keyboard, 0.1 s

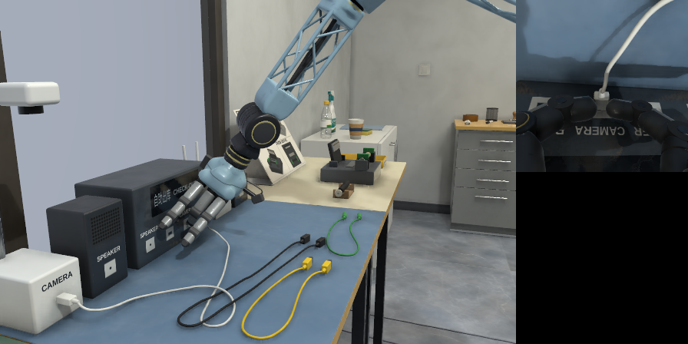R -150 336 1009, -54 84 12, -28 -4 -96, 9, tips 0 -18 158, 30 126 155, 0 15 160, -30 124 157. Camera 382, 0 21 98, 100 1 0

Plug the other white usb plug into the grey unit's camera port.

> x9
